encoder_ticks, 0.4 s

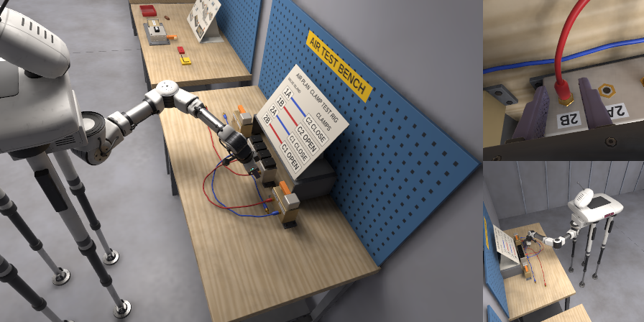R joints -30 100 95 100 -72 -71 -69, 830 -190 919, 48 -6 -88, 11 99 0, 36. Torso joints 612. Base. Camera 298 -894 1880, 38 59 -72, 89 -44 11
1708,3184,3128,3190,1230,1235,1262,36,612,0,0,2048

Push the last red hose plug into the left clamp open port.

1629,3244,3075,3261,1179,1171,1184,36,610,0,0,2048
